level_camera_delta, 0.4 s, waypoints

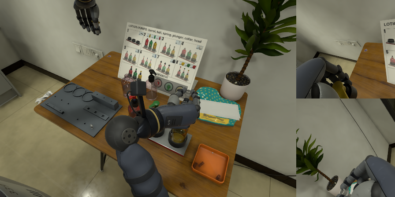R 109 321 329, 34 19 92, 94 2 -35, 2, tips 16 34 125, 16 57 126, 6 44 68, -10 41 61, -21 40 55. L -206 272 640, 0 100 0, 38 0 -92, 21, tips 15 -28 124, 22 -65 125, 3 -63 125, -13 -59 122, -28 -60 109. Base. Camera 604, -1 72 69, 100 1 0

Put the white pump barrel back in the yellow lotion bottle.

R499578501499508498498t501507498i500493498m500500500r500500500l500500500 L500500500500500500485t504473491i498520493m501508497r500499500 B500500500
